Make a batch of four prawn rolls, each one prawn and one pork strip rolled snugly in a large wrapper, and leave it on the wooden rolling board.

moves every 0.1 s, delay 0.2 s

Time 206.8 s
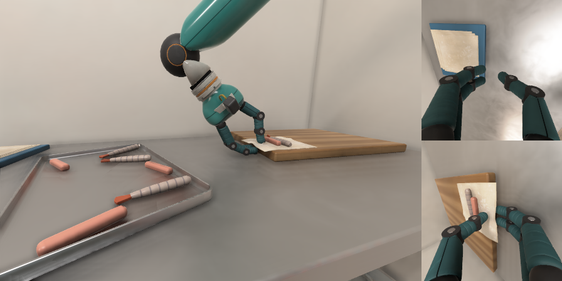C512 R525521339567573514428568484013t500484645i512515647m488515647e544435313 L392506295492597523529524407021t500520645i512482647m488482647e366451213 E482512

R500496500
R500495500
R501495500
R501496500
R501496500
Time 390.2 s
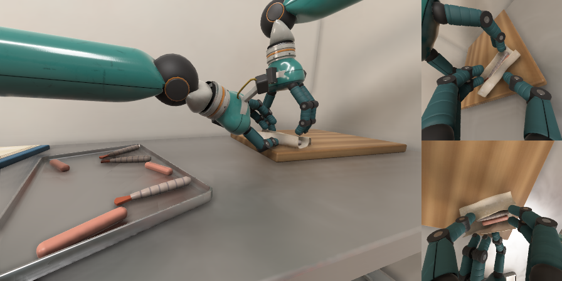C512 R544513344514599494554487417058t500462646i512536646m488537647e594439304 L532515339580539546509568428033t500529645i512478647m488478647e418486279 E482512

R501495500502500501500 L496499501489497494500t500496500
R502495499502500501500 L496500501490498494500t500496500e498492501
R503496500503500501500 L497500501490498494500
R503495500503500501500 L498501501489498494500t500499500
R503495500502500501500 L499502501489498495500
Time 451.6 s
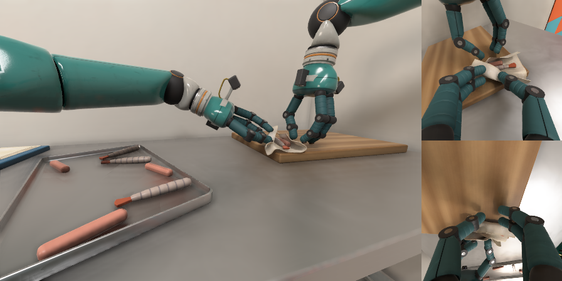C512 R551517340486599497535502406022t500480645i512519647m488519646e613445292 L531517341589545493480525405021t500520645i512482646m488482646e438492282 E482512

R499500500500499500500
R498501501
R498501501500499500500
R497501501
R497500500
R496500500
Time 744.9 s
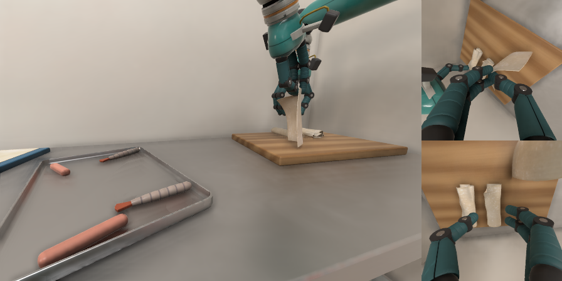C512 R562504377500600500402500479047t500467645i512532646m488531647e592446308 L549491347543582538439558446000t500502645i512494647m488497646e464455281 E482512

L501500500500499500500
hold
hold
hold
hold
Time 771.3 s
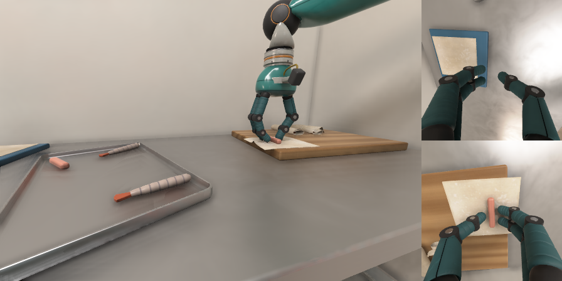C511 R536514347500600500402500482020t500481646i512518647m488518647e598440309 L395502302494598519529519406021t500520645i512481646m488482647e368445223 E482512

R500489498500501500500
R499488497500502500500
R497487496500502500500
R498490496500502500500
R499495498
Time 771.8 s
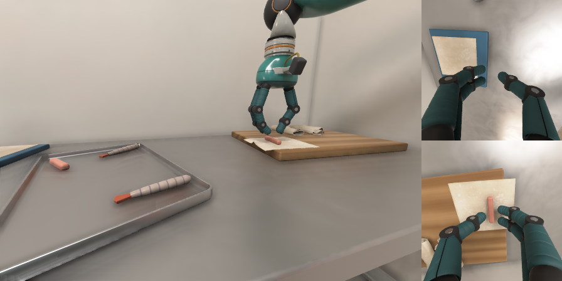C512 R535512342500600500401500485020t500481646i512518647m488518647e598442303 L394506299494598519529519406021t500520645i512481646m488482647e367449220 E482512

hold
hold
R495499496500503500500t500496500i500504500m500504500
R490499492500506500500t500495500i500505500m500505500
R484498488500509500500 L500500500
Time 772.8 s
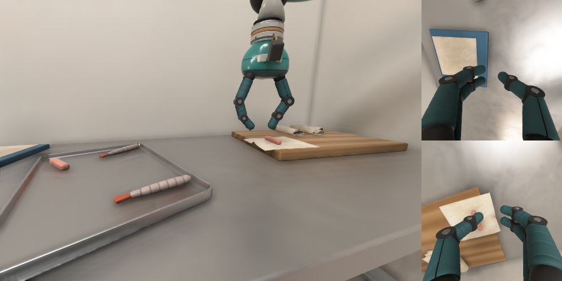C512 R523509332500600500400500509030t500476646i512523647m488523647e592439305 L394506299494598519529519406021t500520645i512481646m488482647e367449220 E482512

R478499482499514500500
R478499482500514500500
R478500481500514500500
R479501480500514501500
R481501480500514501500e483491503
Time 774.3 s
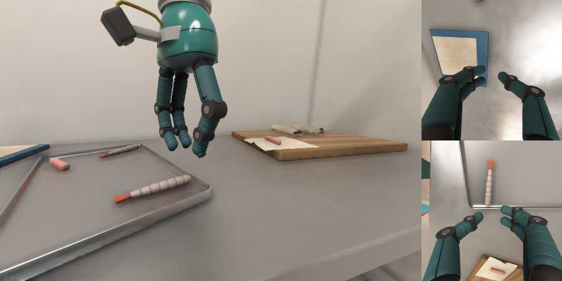C512 R490514299500600500438500578030t500476646i512523647m488523647e559429311 L395506299494598519529519406021t500520645i512481646m488482647e367449220 E482512

R490509492500505500500
R496505496
R499502499499501501500
hold
R500499500500500500500
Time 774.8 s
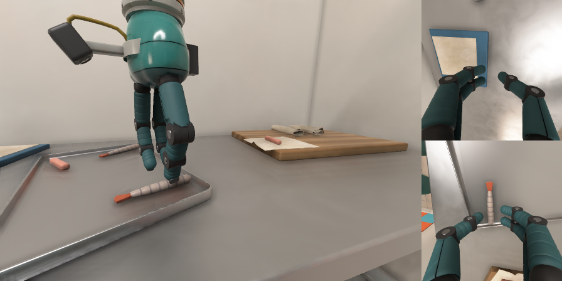C512 R486518295500600500445500584030t500476646i512523647m488523647e552430311 L395506299494598519529519406021t500520645i512481646m488482647e367449220 E482512

hold
R500500500
hold
R501503500500501500500
R501507499500502500500
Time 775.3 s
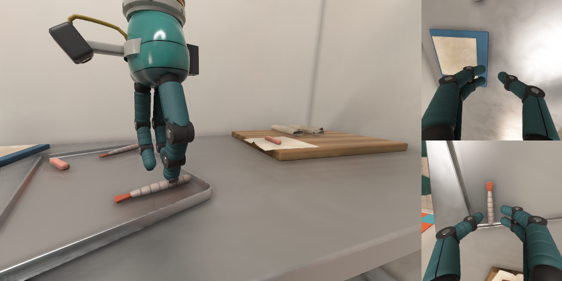C512 R486517295500600500445500584030t500476646i512523647m488523647e552430311 L394506299494598519529519406021t500520645i512481646m488482647e367449220 E482512

R500509499500502500500
R500509500
R500507501
R500505501
hold
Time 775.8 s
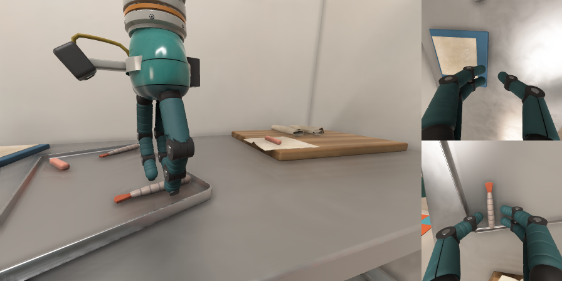C512 R486522295500600500447500585030t500476646i512523647m488523647e551432312 L394506299494598519529519406021t500520645i512481646m488482647e367449220 E482512

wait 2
Rt500505500i500494500m500494500
hold
Rt500505500
Rt500505500i500494500m500494500
Rt500505500i500494500m500494500
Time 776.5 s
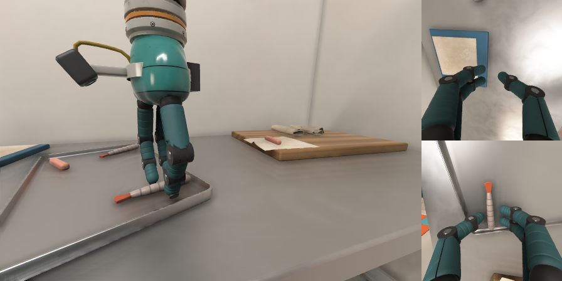C512 R486522295500600500447500585023t500479646i512520647m488520647e551432312 L394506299494598519529519406021t500520645i512481646m488482647e367449220 E482512

Rt500505500i500494500m500494500
Rt500505500i500494500m500494500
Rt500505500i500494500m500494500
Rt500502499i500498499m500498499
Rt500505498i500497498m500496498
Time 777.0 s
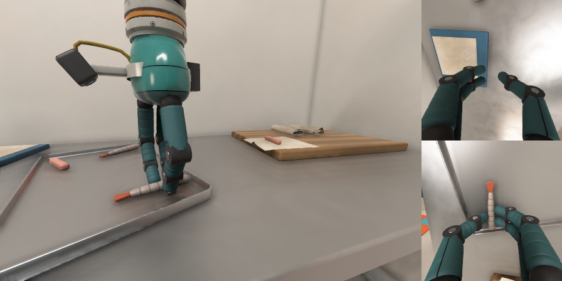C512 R486522295500600500447500585009t500486646i512512647m488512647e551432312 L394506299494598519529519406021t500520645i512481646m488482647e367449220 E482512

Rt500506497i500496497
Rt500507497i500495498m500495498
hold
Rt500506498
hold
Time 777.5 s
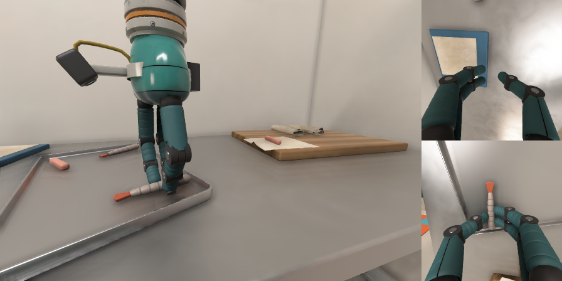C512 R486522295500600500447500585007t500487646i512511646m488511647e551432312 L394506299494598519529519406021t500520645i512481646m488482647e367449220 E482512

hold
R500494500
R500487501
R502482503500498501500
R506479506501495501500e514489495
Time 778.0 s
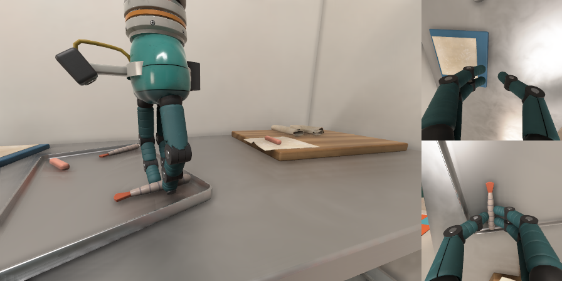C512 R486520295500600500447500585007t500486646i512511647m488511647e552431312 L394506299494598519529519406021t500520645i512481646m488482647e367449220 E482512

R512482509502492501500
R516486513502489501500
R518491517502487501500
R519494519502486502500
R520497518502486502500
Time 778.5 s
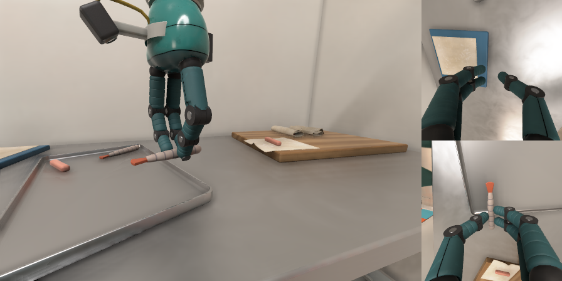C512 R491512300497600502435497576007t500486646i512511647m488511647e564429310 L394507299494598519529519406021t500520645i512481646m488482647e367450220 E482512

R520499517503487502500
R519500517503487503500
R519499518502487503500
R520498518502487503500e530506491
R521499518502486503500
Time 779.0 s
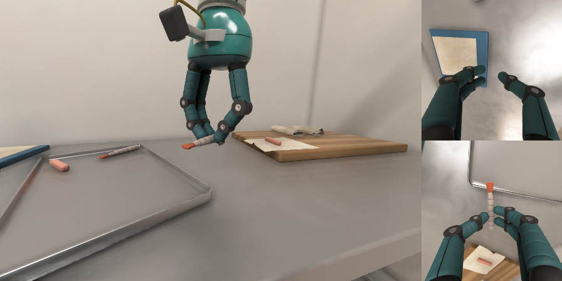C512 R502510310491599506418490557007t500486646i512511647m488511647e581433308 L394507299494598519529519406021t500520645i512481646m488482647e367449220 E482512

R521498518502486503500
R520498518502487504500
R520499519502488504500
R520499519502488504500
R520499518501487504500
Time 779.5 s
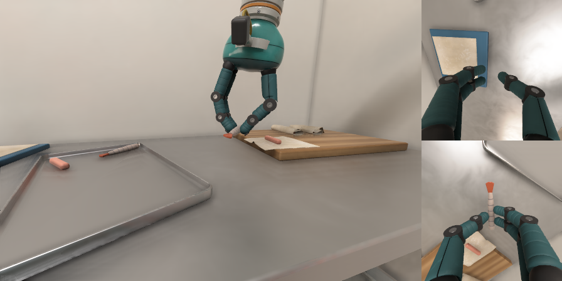C512 R513509320483598506408482534007t500486646i512511647m488511647e597438302 L394506299494598519529519406021t500520645i512481646m488482647e367449220 E482512

R520500517501487504500e519506489
R520500518501488504500
R520500518501489504500
R520501518501489503500
R520501518500489503500
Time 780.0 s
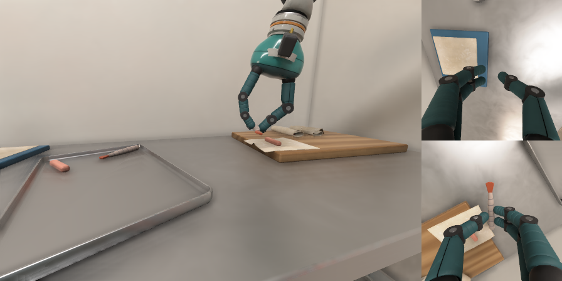C512 R525509330474596503404474511007t500487646i512511647m488511647e607443296 L394507299494598519529519406021t500520645i512481646m488482647e367449220 E482512

R519504518500490503500i500497499
R519507519500491504500
R517509519500491504500
R515510519500492503500
R512508516500493502500
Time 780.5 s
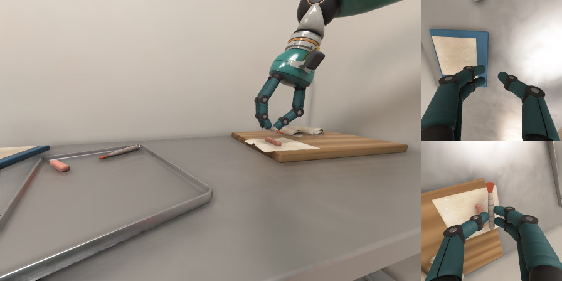C512 R534511339468595498406468494007t500487646i512511647m488511647e611446294 L394507299494598519529519406021t500520645i512481646m488482647e367449220 E482512

R509506511500495501500
R505503505
hold
R500500500
hold
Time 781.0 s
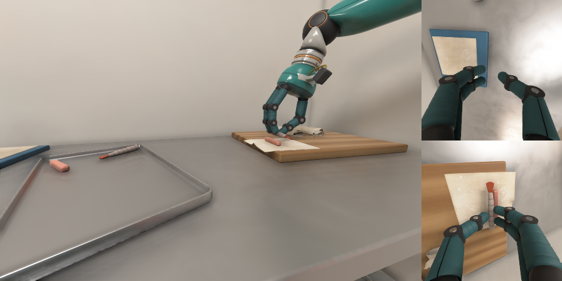C512 R540515346465593494408464484007t500487646i512511647m488511647e611448295 L394507299494598519529519406021t500520645i512481646m488482647e367449220 E482512

hold
R499504499
R499508499
R500508499
R500506500
R500504500
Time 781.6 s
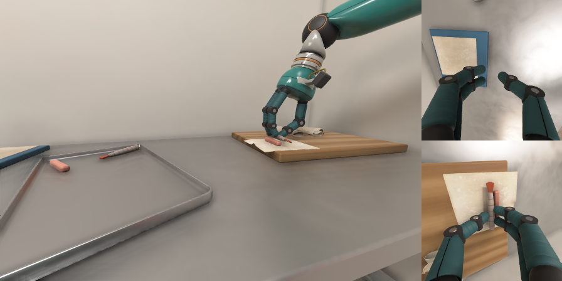C512 R540517346465593494408464484007t500487646i512511647m488511647e611449296 L394507299494598519529519406021t500520645i512481646m488482647e367449220 E482512

R500504500
hold
hold
Rm500496499
Rt500502499i500499500m500498500
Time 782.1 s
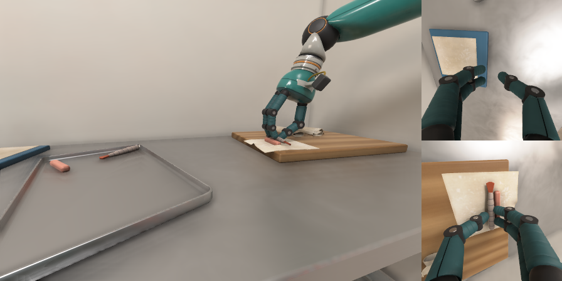C512 R540518346464593494408464484007t500486646i512511646m488511647e611449296 L394507299494598519529519406021t500520645i512481646m488482647e367450220 E482512

R501502501t500499500i500501500m500501500
Rt500498500i500502500m500502500
Rt500497500i500503500m500503500
Rt500496500i500504500m500504500
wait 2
Rt500496501
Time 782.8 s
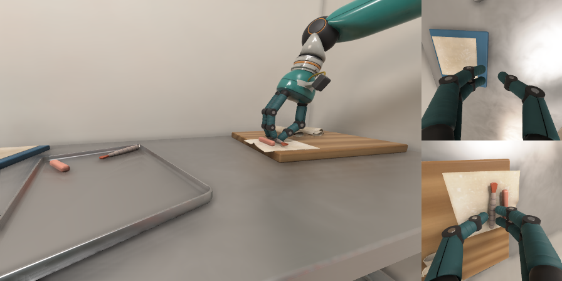C512 R540518346465593494408464484012t500485645i512514646m488514647e611449296 L394507299494598519529519406021t500520645i512481646m488482647e367449220 E482512

Rt500496501i500501500m500501500
R500500500t500495501
R501498500
R502495500500500498500t500495501e498495499
R500491500501500495500
R497488499502500491500t500501500
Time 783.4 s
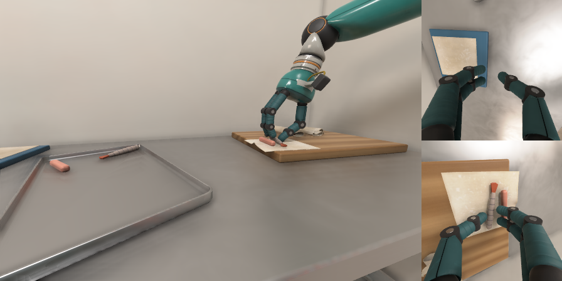C512 R540517346465594494408465484018t500481645i512516646m488516647e610448296 L394507299494598519529519406021t500520645i512481646m488482647e367450220 E482512

R494489497502500488500t500503500
R493491495502500486500
R495494497502500490500
R498498499
R500500499500500499500
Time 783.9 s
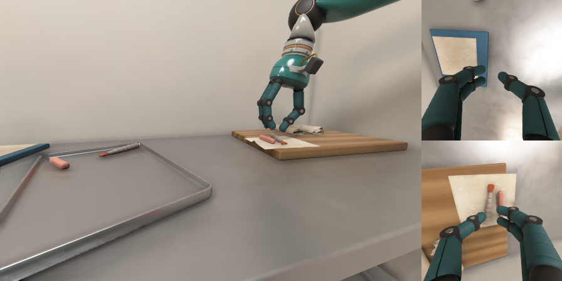C511 R538507349484599497403484483017t500482646i512516646m488516647e605439304 L395502303494598519529519406021t500520645i512481646m488482647e368445223 E482512

hold
R500500500
hold
Rt500498500i500502500m500502500
R498502500500500499500t500489500i500511500m500511500
R496503500500500497500t500486500i500514500m500514500
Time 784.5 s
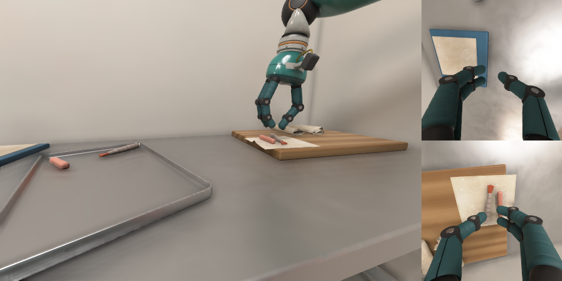C511 R538506349486599498403486483017t500482646i512517646m488517647e604439304 L395502302494598519529519406021t500520645i512481646m488482647e368445223 E482512

R495505501501500494500
R494506501502500493500i500507500
R494508500501500494500
R496508500501500495500
R498508500501500496500
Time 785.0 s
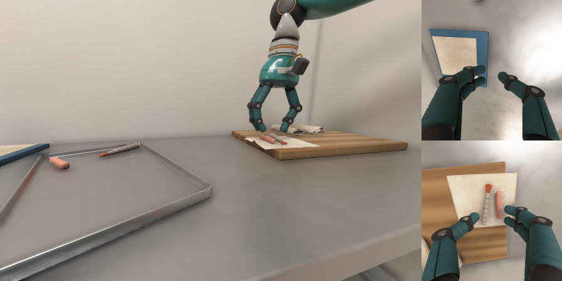C511 R536509349496600499402496482045t500469646i512530647m488530647e599439308 L395502302494598519529519406021t500520645i512481646m488482647e368445223 E482512

R499508499
R500507499500500499500
R500506499
hold
hold
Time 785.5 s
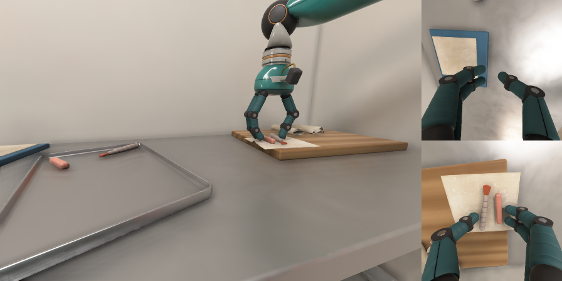C511 R535514349500600500402500482045t500468646i512531647m488531647e597439309 L395502302494598519529519406021t500520645i512481646m488482647e368445223 E482512

hold
R501500500t500507500i500493500m500493500
R502499499t500512500i500488500m500488500
R502499499t500503500i500499500m500499500
R501499500t500503499i500498499m500498499
R502500501t500503499i500498499m500497499
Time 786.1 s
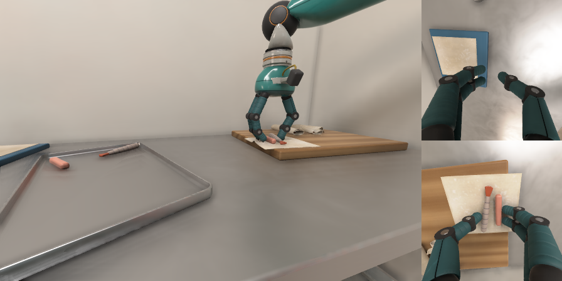C511 R536513349500600500402500483029t500477646i512523647m488523647e598439309 L395502302494598519529519406021t500520645i512481646m488482647e368445223 E482512

R503500501
R503501501t500502500i500498500m500498500
Rt500502501i500497501m500497501
Ri500497501
Rt500499500i500499500m500501500
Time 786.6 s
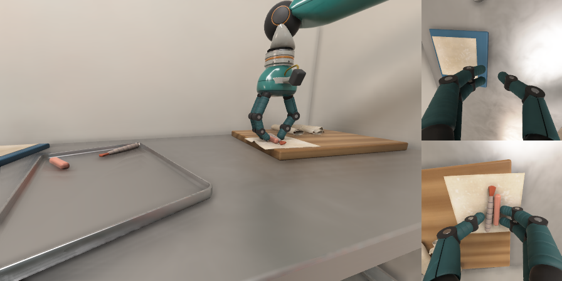C511 R537514349500600500402500482026t500479645i512522646m488521646e598440309 L395502302494598519529519406021t500520645i512481646m488482647e368445223 E482512

Rt500503499i500498499m500498499
Rt500501500i500498500m500499500
Rt500501500
hold
hold
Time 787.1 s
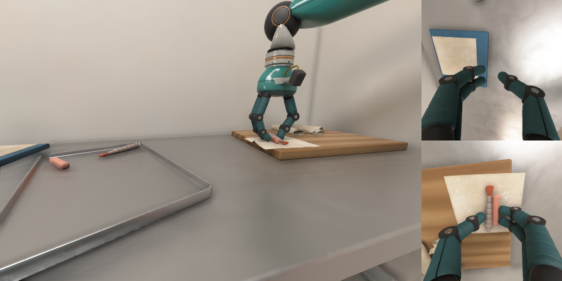C511 R537514349500600500402500482022t500480645i512520647m488519647e598440309 L395502302494598519529519406021t500520645i512481646m488482647e368445223 E482512

hold
hold
hold
hold
hold
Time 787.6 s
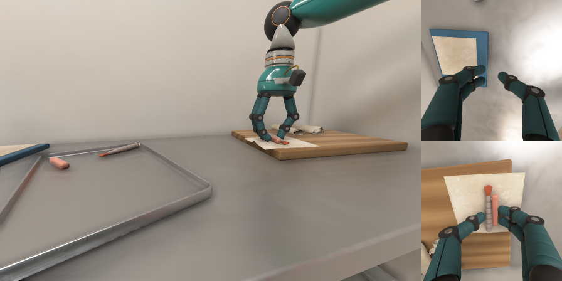C511 R537514349500600500402500482022t500480645i512519647m488519647e598440309 L395502302494598519529519406021t500520645i512481646m488482647e368445223 E482512

hold
hold
hold
hold
hold
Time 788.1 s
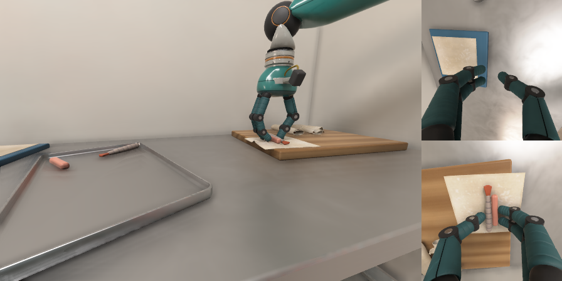C511 R537514349500600500402500482022t500480645i512519647m488519647e598440309 L395502302494598519529519406021t500520645i512481646m488482647e368445223 E482512

hold
hold
hold
hold
hold
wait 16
